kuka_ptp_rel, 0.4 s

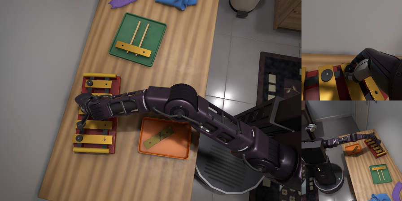R joints 20 116 -74 58 106 -37 80, 142 -802 85, 24 -13 -96, -44 -90 1, 11, tips 13 21 104, 13 54 105, 6 36 55, -8 34 50, -18 34 45. Torso joints 481. Base. Camera 195 -477 892, -23 -10 -97, -38 93 -1

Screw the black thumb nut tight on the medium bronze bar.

PTP_REL {A1 -24.79, A2 -2.18, A3 18.42, A4 -3.29, A5 -6.18, A6 -18.97, A7 48.63}
GRIP(0.0)
SET_middle({middle_x 0.0, middle_y 1.0, middle_z -0.5})
SET_ring({ring_x -0.9, ring_y 0.9, ring_z -1.6})
